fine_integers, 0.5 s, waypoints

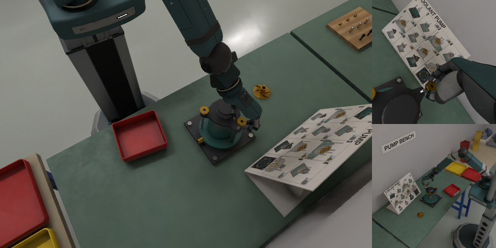R 631 275 201, 0 0 -100, 91 42 0, 23, tips 14 28 124, 24 65 125, 6 67 125. Base. Camera 841 -34 837, -39 22 -89, 48 88 0
63080,27490,20118,16974,26403,-2,2252,1435,2843,12370,2407,6519,12541,569,6670,12503,0,0,0

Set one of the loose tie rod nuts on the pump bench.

62432,25736,20462,17899,26059,247,754,1631,4243,12067,2305,5852,12376,556,5969,12278,-2,0,2
